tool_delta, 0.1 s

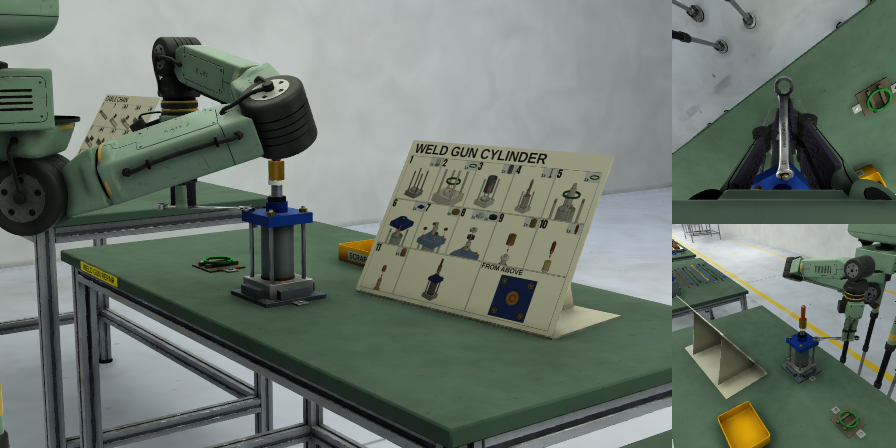R -269 235 1663, 0 100 0, 2 0 100, 12. Base. Camera 408, 0 17 99, 100 0 0

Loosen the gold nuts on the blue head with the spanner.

R508499499500500501488 B500500500
